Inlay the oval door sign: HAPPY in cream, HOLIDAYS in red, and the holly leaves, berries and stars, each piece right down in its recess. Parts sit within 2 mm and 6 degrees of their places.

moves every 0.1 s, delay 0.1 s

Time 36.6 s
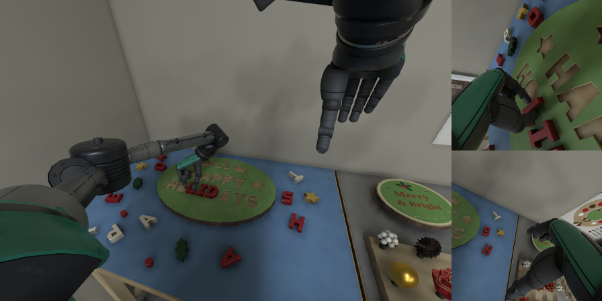C533 R539534319500600500555500583096t515488623i521606624m504606625r487607622l472604602e590507246 L460622380491593465596499473008t515469624i515438626m507455563r490457556l478458550e436556327 E533529

L500489499r500500501
L499480499m500500502r500501502l500500501
L494476494502502500500t500501500m500503504r500501504l501502505
L486479485504504499500m500501504l501501504
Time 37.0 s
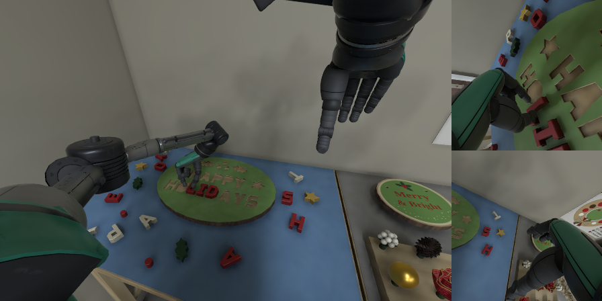C533 R539534319500600500555500583096t515488623i521606624m504606625r487607622l472604602e590507246 L460617380491593465596499473007t515468624i515437626m507455564r490458558l478458552e432553327 E533529

L473486472508506498500m500502505r500503504l501503504e445484481
L462492462511508496500m499500507r500501505l501502503
L455497455512509495500
L453499453512510495500m500499504r500499503l500499503
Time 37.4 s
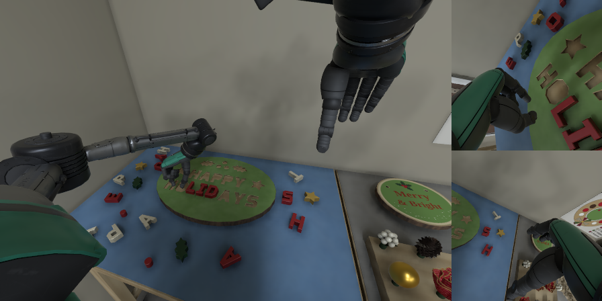C533 R539534319500600500555500583096t515488623i521606624m504606625r487607622l472604602e590507246 L451612371491597476594500466007t515470624i515437626m507458570r490461563l479462557e415548320 E533529

L455501454512510495500l500499501
L459503457511509495500r500500501l500499501
L469508467508507495500
L479513478505505496500
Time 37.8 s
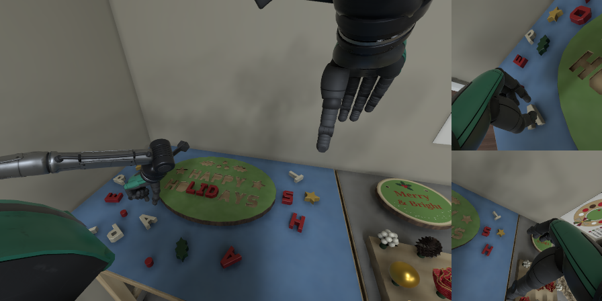C533 R539534319500600500555500583096t515488623i521606624m504606625r487607622l472604602e590507246 L433612354496600494588501453008t515469624i515437626m507457574r490460565l479461559e391537298 E533529

L490515489
L496515497
L500510500500500500500
L500504500
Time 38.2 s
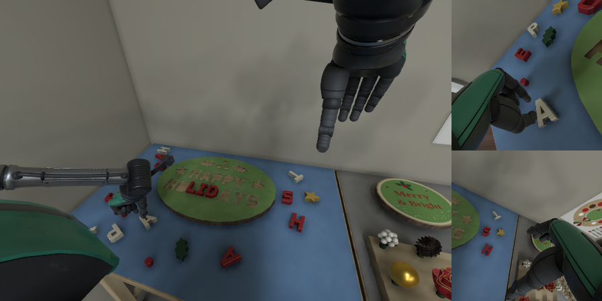C533 R539534319500600500555500583096t515488623i521606624m504606625r487607622l472604602e590507246 L428618348500600499586500449008t515469624i515437626m507457574r490460566l479461559e387533290 E533529

hold
hold
hold
hold
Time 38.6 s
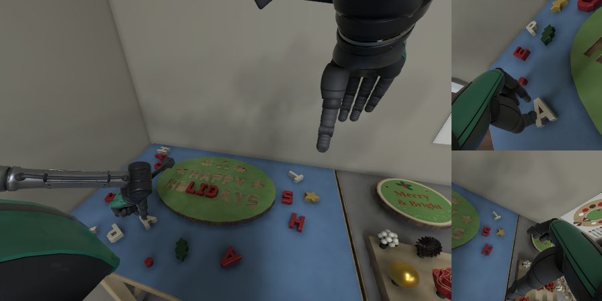C533 R539534319500600500555500583096t515488623i521606624m504606625r487607622l472604602e590507246 L428619348500600499586500449008t515469624i515437626m507457574r490460566l479461559e387533291 E533529

L500499501
L500499501
hold
hold
L501502501t500505500i500495499
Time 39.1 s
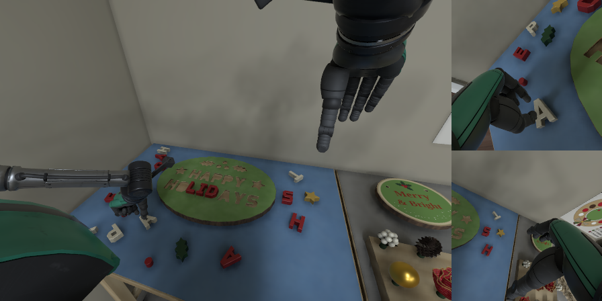C533 R539534319500600500555500583096t515488623i521606624m504606625r487607622l472604602e590507246 L428619348500600499586500449008t515469624i515437626m507457574r490460566l479461559e387533291 E533529

L502503502t500511500i500490499
L503504502t501515500i500485500
L503504502t501517500i500483500
L503504502501501501500t500513500i500487500
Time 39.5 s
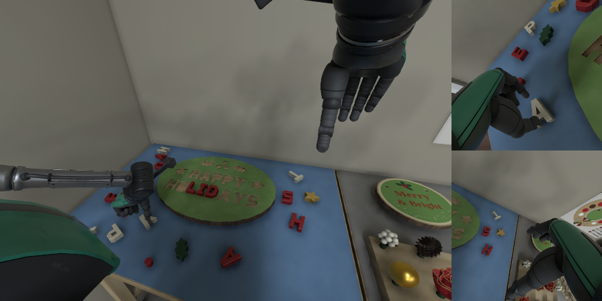C533 R539534319500600500555500583096t515488623i521606624m504606625r487607622l472604602e590507246 L428620349500600499586500449026t515482624i515424625m507457574r490460566l479461559e388534292 E533529

L502504502
L501507501
L500510501
L500510500
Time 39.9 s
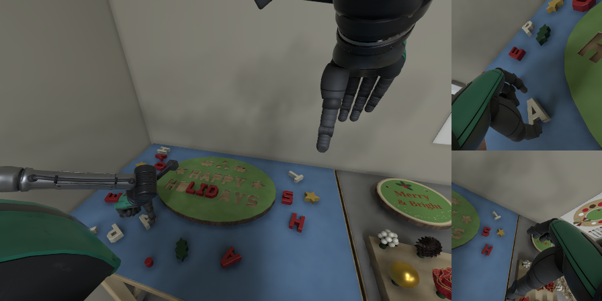C533 R539534319500600500555500583096t515488623i521606624m504606625r487607622l472604602e590507246 L429623349499600500586501448041t515492624i515415625m507457574r490460566l479461559e389535294 E533529

L500508500
hold
hold
hold
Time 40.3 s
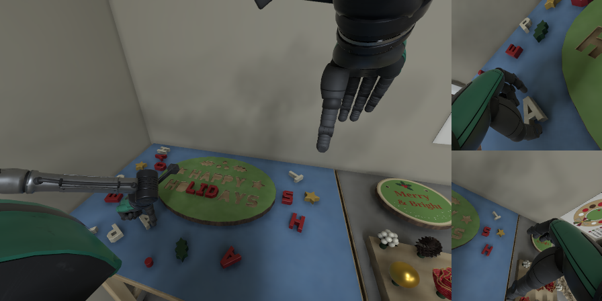C533 R539534319500600500555500583096t515488623i521606624m504606625r487607622l472604602e590507246 L429625349499600500586501448042t515492624i515414625m507457574r490460566l479461559e389536295 E533529

hold
Lt500496500i500504500
Lt500494500i500506500
Lt500494500
Lt500496500i500505500
Lt500497500i500505500
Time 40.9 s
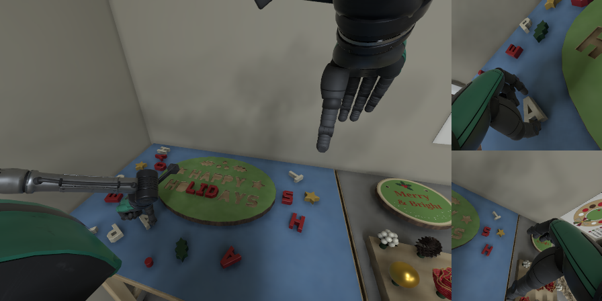C533 R539534319500600500555500583096t515488623i521606624m504606625r487607622l472604602e590507246 L429625349499600500586501448033t515486624i515421625m507457574r490460566l479461559e389536295 E533529

Lt500497500
Lt500496500i500504500
Lt500496500i500504500
Lt500496500i499504500
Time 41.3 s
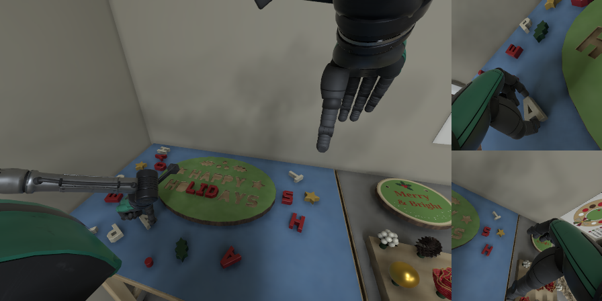C533 R539534319500600500555500583096t515488623i521606624m504606625r487607622l472604602e590507246 L429625349499600500586501448027t515483624i515425625m507457574r490460566l479461559e389536295 E533529

Lt500496500i500504500
L500498500t500496500i500504500
L500489500t500499500i500501500
L501479501500501500500t501495499i501505499m500500499r500500499l500500499
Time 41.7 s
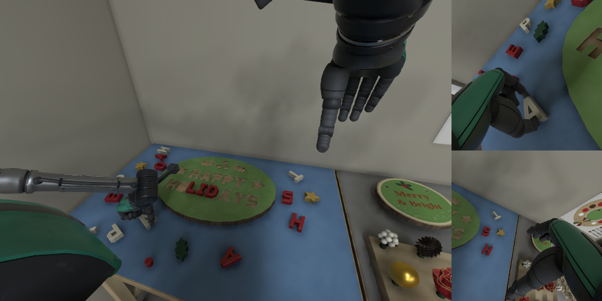C533 R539534319500600500555500583096t515488623i521606624m504606625r487607622l472604602e590507246 L429625349499600500586501448023t515480624i515428625m507457574r490460566l479461559e389536295 E533529

L507472507500506500500t501490498i501510498m500500497r500500497l500500497
L516472516500513500500t501487498i501513498l501500497
L529476532500525500500t501488498m500500497r500500497
L541483545500535500500t501487498i502513497m500500497r500500497l501499498
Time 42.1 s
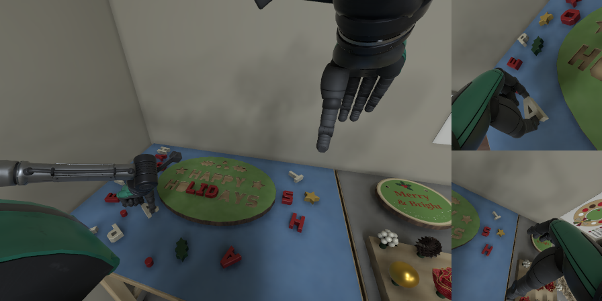C533 R539534319500600500555500583096t515488623i521606624m504606625r487607622l472604602e590507246 L433614354499600500579501438021t515479624i515429625m507457571r490460563l479461557e388534293 E533529

L547489552500540500500m500500497l500500498
L549493554500542499500m500500497r500500497l500500498
L548498554501542499500m500500497r500500497l500500498
L548501553502541499500
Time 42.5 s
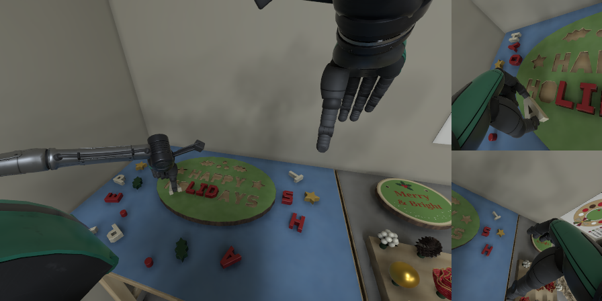C533 R539534319500600500555500583096t515488623i521606624m504606625r487607622l472604602e590507246 L452610375499600499534499406021t515480624i516430625m507456568r491460560l479460554e393538301 E533529

L546504550502540499500m500500497r500499498l500499498e525514527
L543504547501537499500e528512527
L533505537502528499500
L522509525502519499500m500499498r499499499l500499499
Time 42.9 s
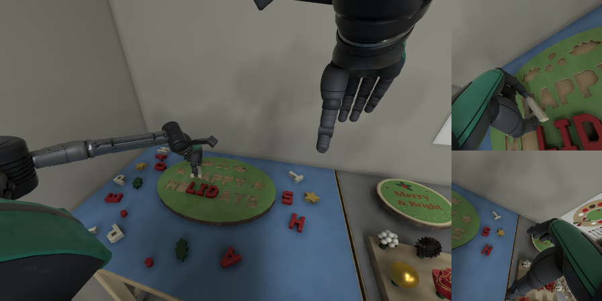C533 R539534319500600500555500583096t515488623i521606624m504606625r487607622l472604602e590507246 L470612394499600499482499402021t515480624i516430625m507456564r491459557l479459552e403544312 E533529

L510511512501510499500
L503512504
L500509499r500499499
hold
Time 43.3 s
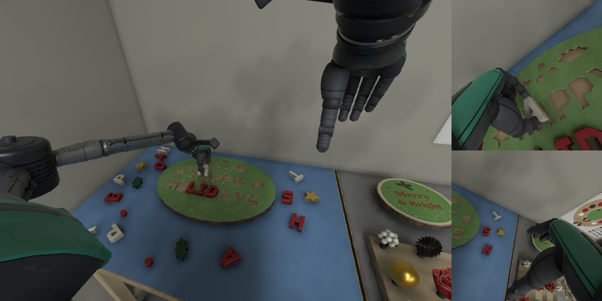C533 R539534319500600500555500583096t515488623i521606624m504606625r487607622l472604602e590507246 L474616399500600500470500405022t515480624i516430625m507455563r490459557l478458551e409547316 E533529

hold
hold
L501504499501501502500
L502508498501503504500
L502509497
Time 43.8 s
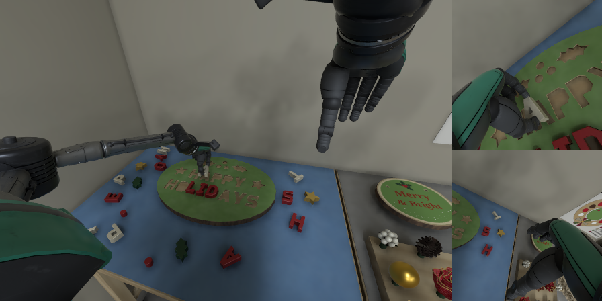C533 R539534319500600500555500583096t515488623i521606624m504606625r487607622l472604602e590507246 L474617399499600501469501405022t515480624i516430625m507455563r490458556l478458551e409548316 E533529

L501508499
L501507500
L500507500
L500505499
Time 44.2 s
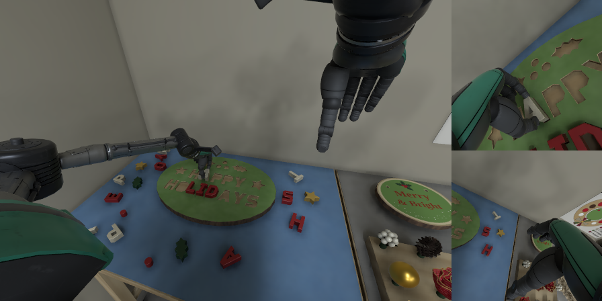C533 R539534319500600500555500583096t515488623i521606624m504606625r487607622l472604602e590507246 L474621398497600501467500405022t515480624i516430625m507455563r490458556l478458551e410549317 E533529

L500504500500500501500
L500501500
hold
hold
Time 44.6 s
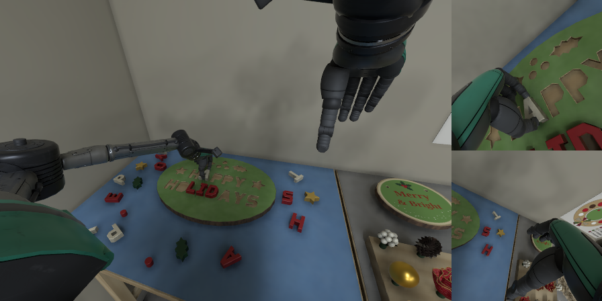C533 R539534319500600500555500583096t515488623i521606624m504606625r487607622l472604602e590507246 L474622398496600501467500406022t515480624i516430625m507455563r490458556l478458551e410549317 E533529

Lt501493499i500506499
Lt500499500i500500501
Lt500501500i500499500
Lt500502500i500499500
Lt500502500i500498499
Lt500503500i500498500
Lt500509500i500492500m500501504r500500503l500501501
Lt500510500i500492500m500502507r500501504l500502505
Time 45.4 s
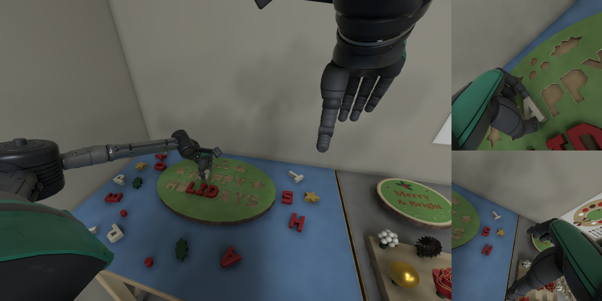C533 R539534319500600500555500583096t515488623i521606624m504606625r487607622l472604602e590507246 L474622398496600501467500406026t515482624i515426625m507455563r490458556l478458551e410549317 E533529

Lt501510500m500502507r500503505l500501504
Li500497500m500500506r500501506
Lm500499505l500500502
Lr500499503
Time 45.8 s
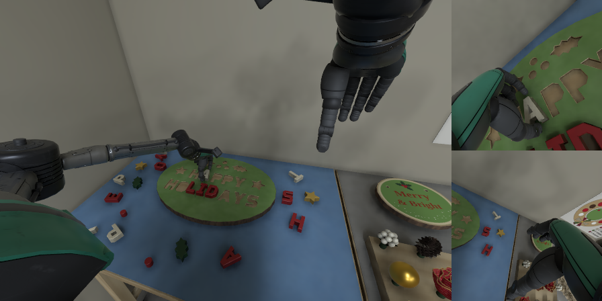C533 R539534319500600500555500583096t515488623i521606624m504606625r487607622l472604602e590507246 L474622398496600501467500406038t515492624i515419625m507457571r490460563l478460555e410549317 E533529

L500495500t500501500r500500502
L500485500t500499500i500501500l501501503
L499476495500502500500t500492500i500506500m500500499l501501502
L498474486500506499500t500487499i501511499m500500497r500500497l501500499
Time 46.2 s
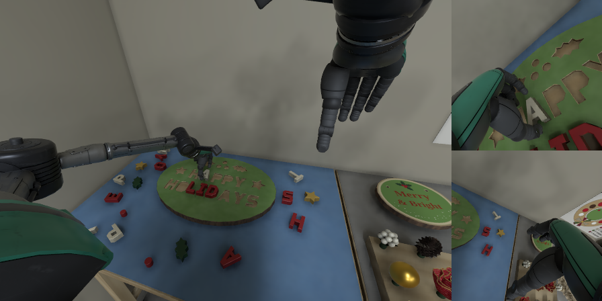C533 R539534319500600500555500583096t515488623i521606624m504606625r487607622l472604602e590507246 L474619398496600501467500406039t515492624i515419625m507457574r490460565l478461558e410548316 E533529

L495480472500512499500t500499500i500498500m500500501r500500501l500500501
L492488455500519499500t500503500r500500501
L489494444499524500500
L488496439499526499500
